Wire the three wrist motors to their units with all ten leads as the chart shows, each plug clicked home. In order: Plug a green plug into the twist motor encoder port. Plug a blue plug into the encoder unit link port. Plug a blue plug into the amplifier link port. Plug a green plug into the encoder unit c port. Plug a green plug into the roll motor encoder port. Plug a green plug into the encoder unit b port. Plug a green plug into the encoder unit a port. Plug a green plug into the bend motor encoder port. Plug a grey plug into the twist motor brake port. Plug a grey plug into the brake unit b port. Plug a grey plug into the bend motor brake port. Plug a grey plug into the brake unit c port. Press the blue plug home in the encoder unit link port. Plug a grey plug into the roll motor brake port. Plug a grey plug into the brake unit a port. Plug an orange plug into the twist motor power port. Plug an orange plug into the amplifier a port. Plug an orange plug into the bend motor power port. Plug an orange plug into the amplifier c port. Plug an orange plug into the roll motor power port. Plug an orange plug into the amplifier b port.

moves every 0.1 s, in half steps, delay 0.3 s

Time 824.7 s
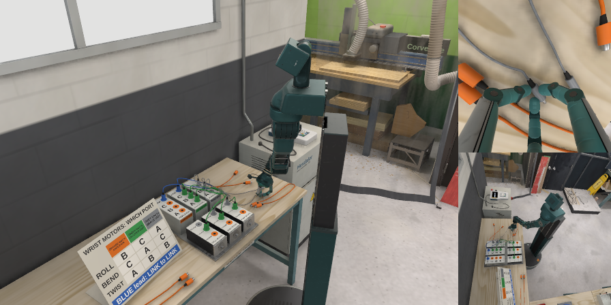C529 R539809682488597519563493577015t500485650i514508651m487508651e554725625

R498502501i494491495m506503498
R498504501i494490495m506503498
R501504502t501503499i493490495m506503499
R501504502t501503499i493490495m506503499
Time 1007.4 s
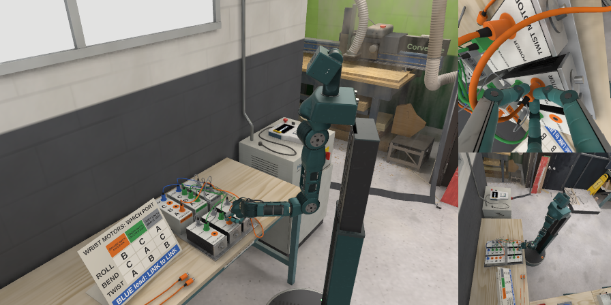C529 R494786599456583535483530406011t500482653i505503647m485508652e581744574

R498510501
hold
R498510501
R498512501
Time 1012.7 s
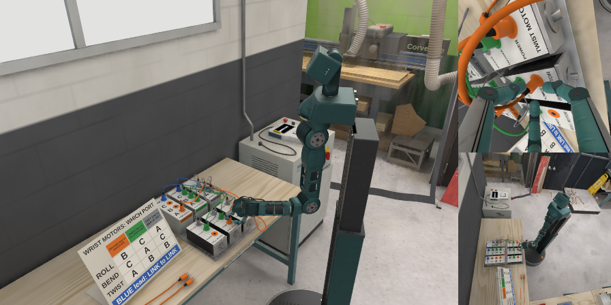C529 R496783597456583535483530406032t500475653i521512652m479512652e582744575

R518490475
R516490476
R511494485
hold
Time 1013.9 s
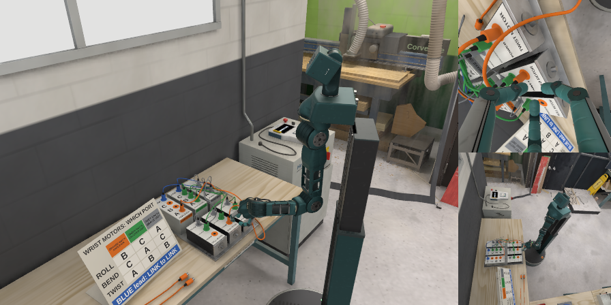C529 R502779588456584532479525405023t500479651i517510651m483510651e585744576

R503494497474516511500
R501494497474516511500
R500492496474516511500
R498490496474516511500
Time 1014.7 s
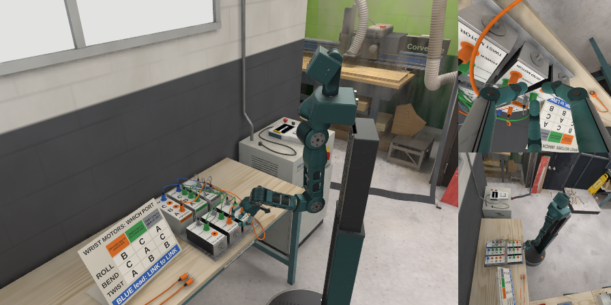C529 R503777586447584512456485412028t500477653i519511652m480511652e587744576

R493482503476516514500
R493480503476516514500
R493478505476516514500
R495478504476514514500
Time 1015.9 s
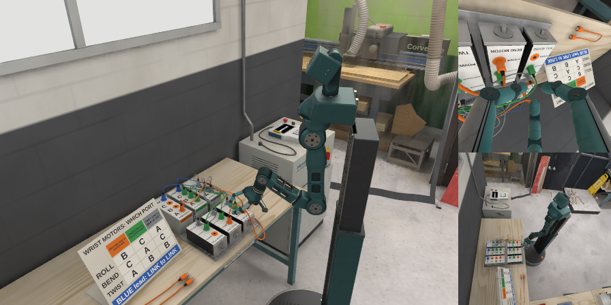C529 R498762588423564493446430454028t500477653i519511652m480511652e590743572

R483468537481520517500
R482468544483522516500
R481470553484524513500
R482476562484524513500
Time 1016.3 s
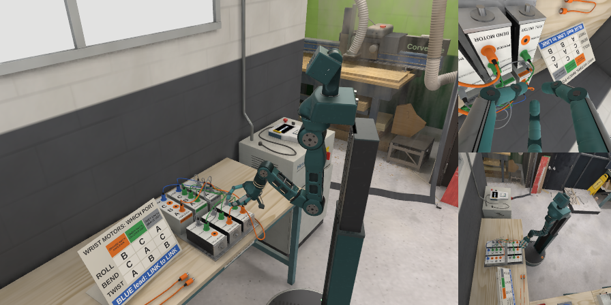C529 R495755593415553495450418473028t500477653i519511652m480511652e588743570

R485482569482524514500
R489486572481524512500
R493488577480524510500
R494490580480524510500
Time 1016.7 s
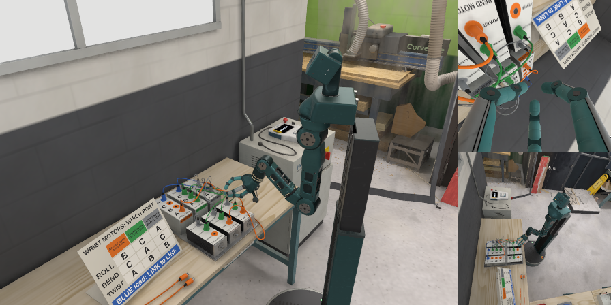C529 R491749605410544504456411492028t500477653i519511652m480511652e582744572

R500496584482524508500
R507500584482524508500
R514504581479524507500
R519510577479524507500
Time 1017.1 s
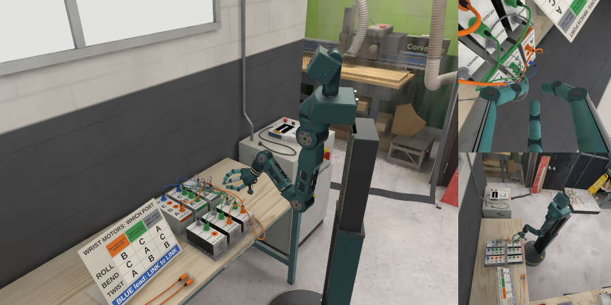C529 R489746622409538514463408512028t500477653i519511652m480511652e575744577

R522518573478524505500
R523524571477522503500
R523528566476522504500
R525534559475522502500
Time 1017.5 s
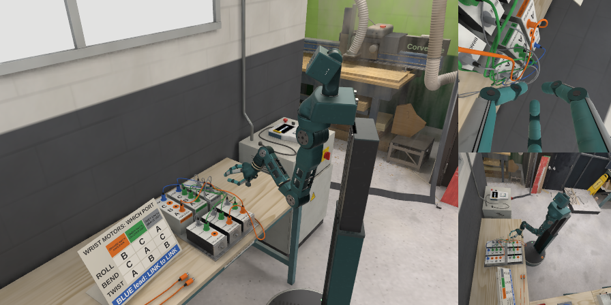C529 R492748639410537524472410532028t500477653i519511652m480511652e572743584

R524538553475520502500
R522540547475520502500
R519544542475520502500
R517548536472518501500
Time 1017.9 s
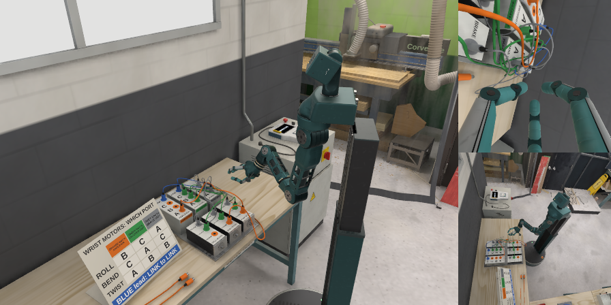C529 R497754653414540530480417552028t500477653i519511652m480511652e571742590

R513552531472518501500
R509554527474516500500
R506534515485510500500
R504512505
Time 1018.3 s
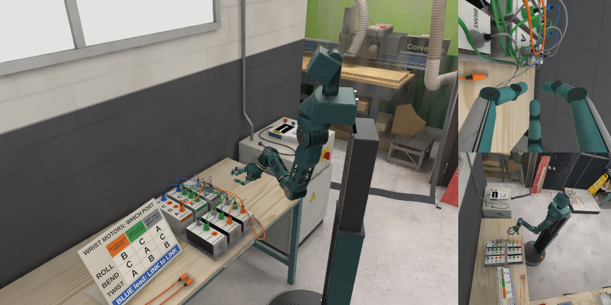C529 R501764662417545534489429569028t500477653i519511652m480511652e570741595

hold
R499500498500500500500
R498504501498502501500
R500524506489508500500
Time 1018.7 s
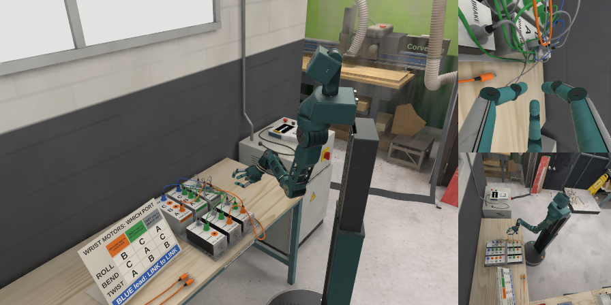C529 R502770665419548534494436576028t500477653i519511652m480511652e570740597

R503548512478514500500
R502562510472516501500
R498566505471516499500
R492570497472516496500
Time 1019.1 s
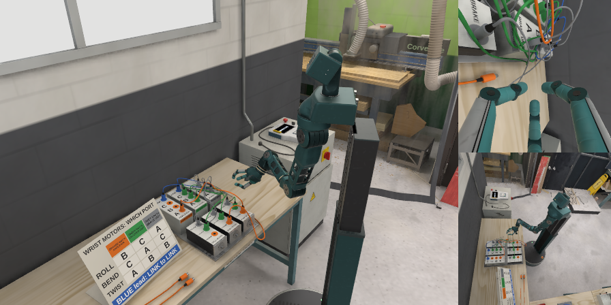C529 R502774665421550535497440580028t500477653i519511652m480511652e570740598

R485570489474516496500
R479572481474516494500
R478572479475514493500
R483554481482510494500
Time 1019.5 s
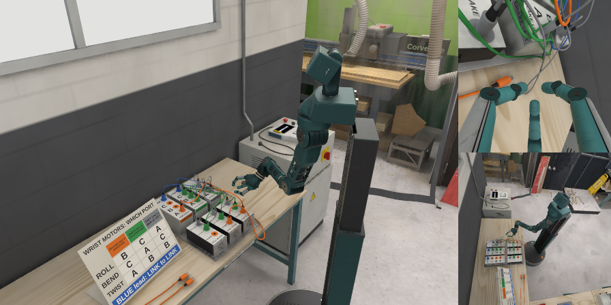C529 R501788666425558533506457590028t500477653i519511652m480511652e569739602

R492534486490506496500
R497514493
R499504498499502498500
hold
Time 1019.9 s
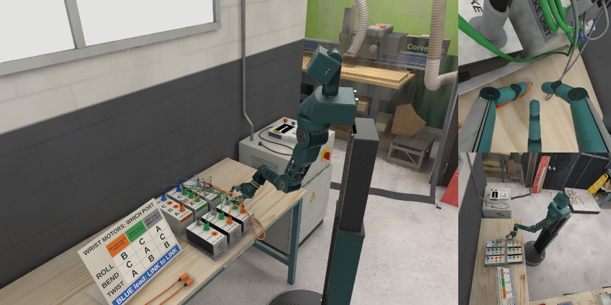C529 R497802662431566530513471595028t500477653i519511652m480511652e565737604

hold
hold
R500504500
R499508498
R499510498
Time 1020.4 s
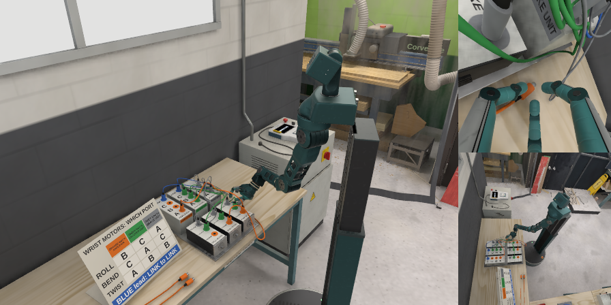C529 R497803661432567530514472595028t500477653i519511652m480511652e565737604

R499510498
R499510498
R497510499
R497510499
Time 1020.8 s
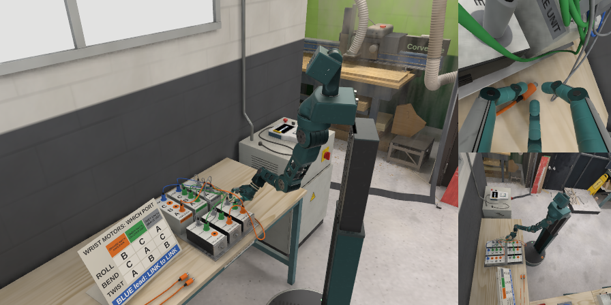C529 R497804661432567530514472595028t500477653i519511652m480511652e565737605

R499510498
hold
hold
hold
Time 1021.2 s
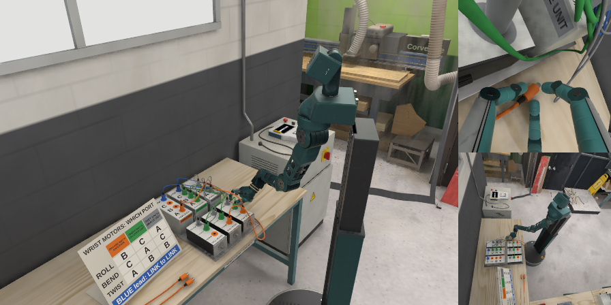C529 R497807661432567530514472595028t500477653i519511652m480511652e564736606

hold
R500500500502498499500
hold
R500500500502500499500
hold
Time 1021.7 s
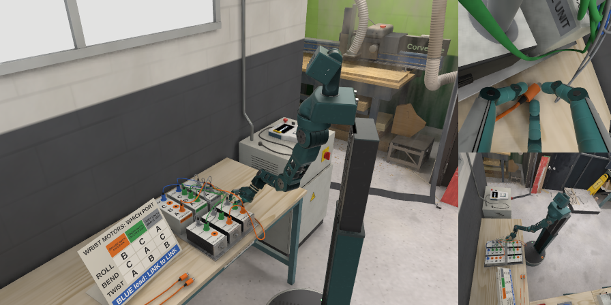C529 R497807661432567530514472595028t500477653i519511652m480511652e564736606

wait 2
R500502500
R500504500
hold
R500502500
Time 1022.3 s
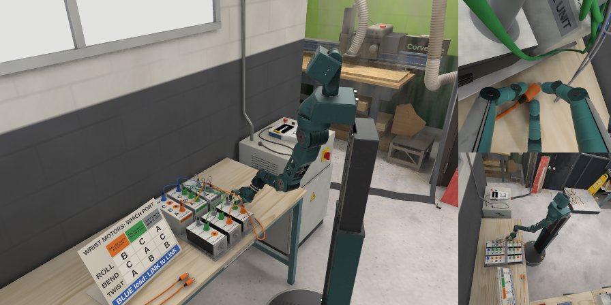C529 R497807661432567531514470595028t500477653i519511652m480511652e564737605

R500502500
R500504500
hold
R500502500
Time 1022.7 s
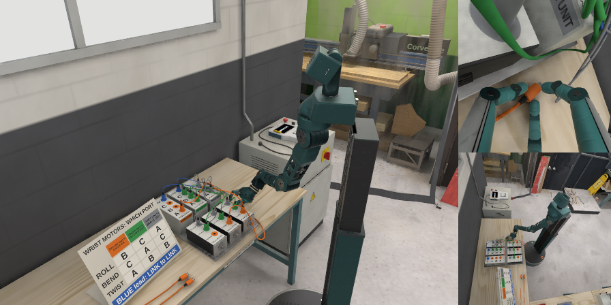C529 R497808661432567531514471595028t500477653i519511652m480511652e564736606

R499502498
R499502498
R500504500
hold
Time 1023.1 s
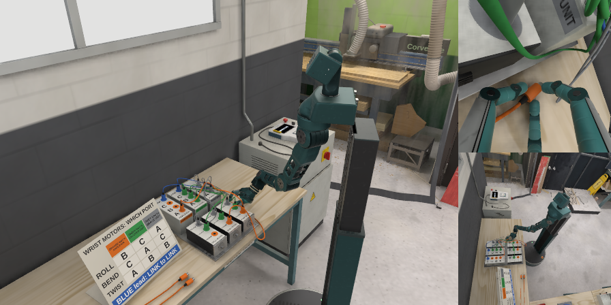C529 R497808661432567531514471595028t500477653i519511652m480511652e564736606

R500504500
R500500500
hold
Rm498501501
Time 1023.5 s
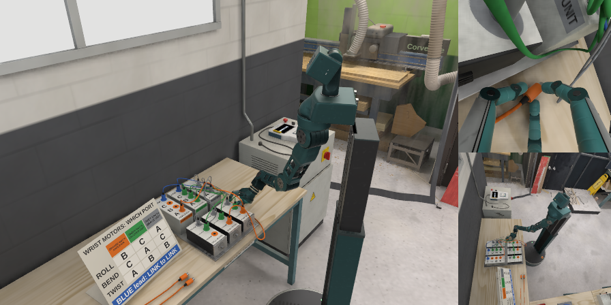C529 R497809661432566531514470595028t500477653i519511652m481511652e563736606

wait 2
Rm498501501
hold
R500504500
Rm498501501
Rm497502501
R497504499
Rt500504500i498499500m500500501
Rt500506500i496498500m503499501
Rt500506500
R499504498t500501499i496498500m499500500
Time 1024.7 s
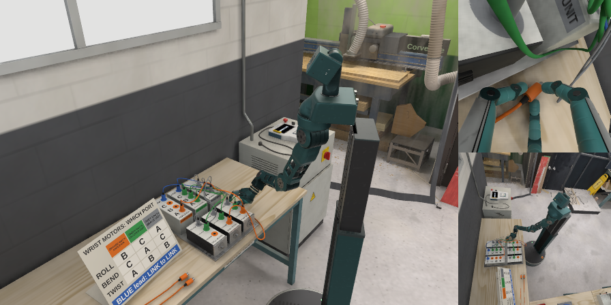C529 R497809661432566531514470594027t500477653i519511652m482511652e563736606

Rt500506497i495497497m505497497
Rt500510495i490494494m511494494
Rt500514494i487493492m515492492
Rt500513494
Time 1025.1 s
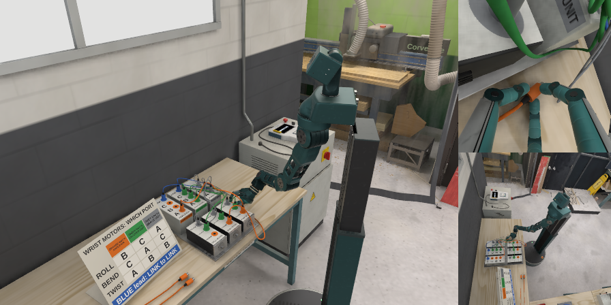C529 R497809661432566531514470594021t500481653i516509652m483510652e563736606

Rm515491492
Ri493496496
hold
hold
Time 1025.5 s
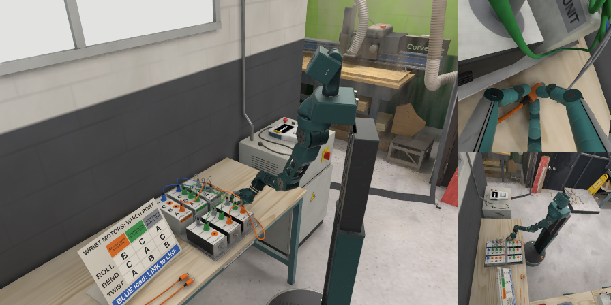C529 R497809661432566531514470594014t500483652i509505648m484509651e563736606

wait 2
R500498500
R502494499
R503490501t500510495i497499499m513492493
R501490502t500508496i500501501m511493495
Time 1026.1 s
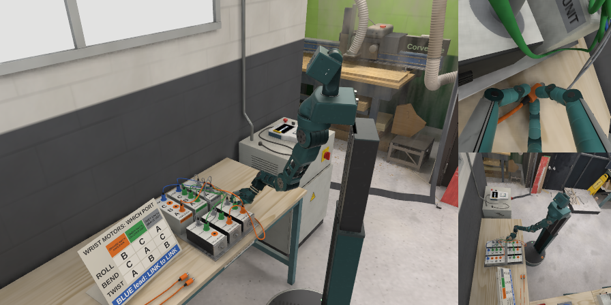C529 R497809661432566531514470594014t500483652i509505648m484509651e563736606

R501490502i501502501m511493494
R501490502i501502501m511492494
R503488501i500501500m511492494
R503488501i499501500m511492494
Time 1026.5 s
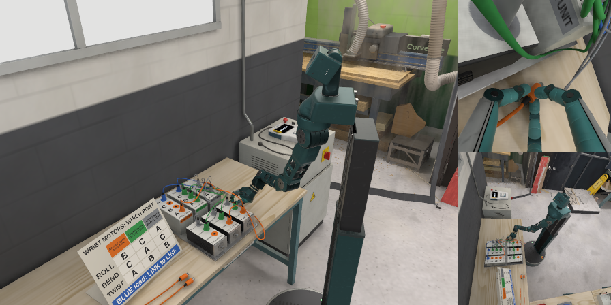C529 R497807661432567531514471595013t500483652i508504648m484509652e564736606

Ri499501500m511492494
Ri499501500m511492494
Ri499501500m511492494
Ri499501500m511492494
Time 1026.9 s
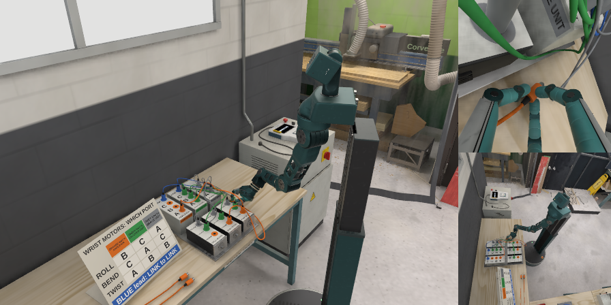C529 R497805661432567531514471595014t500483652i509505648m484509652e564737605

R500498500t499509496i498500500m512491494
R504494500504496500500t499510496i497500499m512491493
R510490502508490499500i497500499m513491493
R515484505514486496500i497500499m513490493
R518480508517482495500t499510495i497501499m513490493
R521478504517480495500t499510495i498501499m513490492
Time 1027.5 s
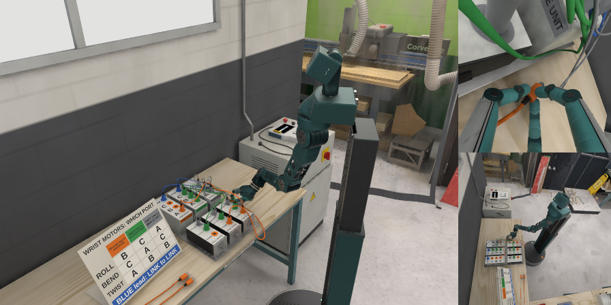C529 R498805661432566531513469594014t500483652i508505649m484509652e565737604

R519478505517480495500t499510495i498501499m513490492
R519478505518480492500t499510495i498501499m513490492
R517478504518482492500t499510495i498501499m513490492
R514476503520482490500t499510495i498501500m513490492
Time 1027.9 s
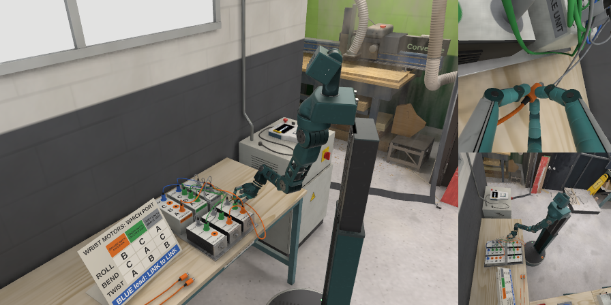C529 R501801663430565529500459591013t500483652i508505648m484509652e566738603

R512476502520482490500t499510495i498501500m513490492
R511474500520484490500t499510495i498501500m513490492
R510474498520484490500t499510495i499501500m513489492
R508472499520484490500t499510495i499502500m513489492
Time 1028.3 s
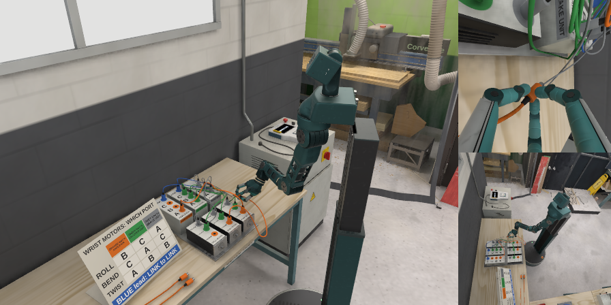C529 R505796663429565528485447584013t500483652i508505648m484509652e568739601

R504472500521484489500t499510496i499502500m513489492
R504474498521486489500t499510496i499502500m513489492
R502472499521486489500t499510496i499502500m513489492
R504472498520486490500t499510495i499502500m513489492
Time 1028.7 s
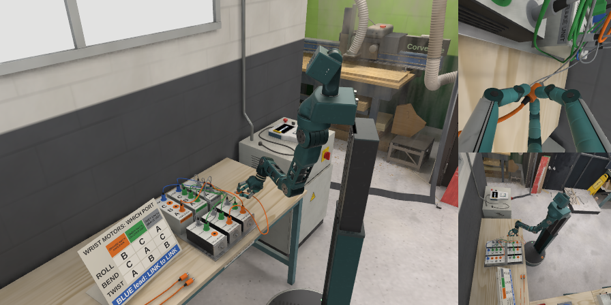C529 R507790663431566529471437572013t500483652i508505648m484509652e568740599

R504472498521486489500t499510495i499502500m513489492
R505472496521486489500t499510495i499502500m513489492
R505470496521486487500t499510495i499502500m513489491
R504470498521488487500t499510495i499502500m513489491
